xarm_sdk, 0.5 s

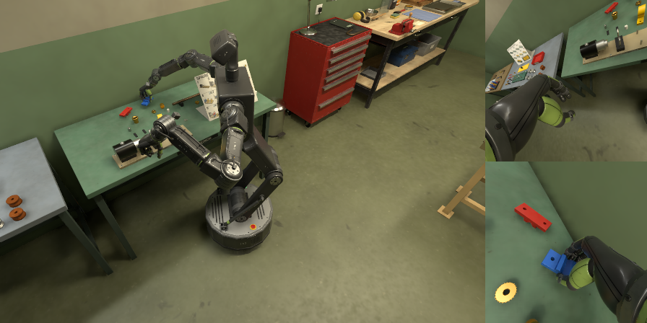R 585 -561 886, 3 6 -100, 93 -37 1, 34, tips 17 23 124, 21 73 125, 4 72 125, -13 72 122, -28 69 109. L 400 321 1158, 0 1 -100, -87 50 0, 26, tips 15 -26 124, 23 -68 126, 6 -68 125, -10 -40 66, -21 -39 60. Base. Camera 146 1225 1980, -10 -70 -71, -99 14 0
right.set_servo_cartesian([584.7, -561.4, 886.3, 179.6, -4.2, 68.2])
right.set_gripper_position(302)
right.move_thumb(16.6, 23.4, 124.0)
right.move_index(20.7, 72.6, 125.4)
right.move_middle(3.6, 72.4, 124.8)
right.move_ring(-12.7, 71.9, 121.7)
right.move_little(-27.7, 69.0, 109.2)
left.set_servo_cartesian([399.6, 321.0, 1157.9, 179.9, 0.6, -119.7])
left.set_gripper_position(233)
left.move_thumb(14.5, -26.3, 124.4)
left.move_index(23.3, -67.5, 125.8)
left.move_middle(6.4, -67.6, 125.2)
left.move_ring(-9.7, -40.2, 66.1)
left.move_little(-21.4, -39.0, 59.6)
base.move(0.0, 0.0, 0.0)

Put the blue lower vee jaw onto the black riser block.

right.set_servo_cartesian([569.0, -484.1, 980.4, 179.3, -4.1, 77.2])
right.set_gripper_position(174)
right.move_thumb(18.4, 52.0, 114.2)
right.move_index(20.2, 55.3, 121.1)
right.move_middle(4.2, 63.8, 122.1)
right.move_ring(-12.5, 67.5, 120.8)
right.move_little(-27.6, 68.8, 109.2)
left.set_servo_cartesian([398.3, 322.3, 1158.2, 179.9, 0.6, -119.7])
left.set_gripper_position(235)
left.move_thumb(14.6, -26.3, 124.4)
left.move_middle(6.5, -67.8, 125.3)
left.move_ring(-9.8, -40.0, 66.7)
left.move_little(-21.4, -39.1, 60.0)
base.move(0.0, 0.1, 0.0)
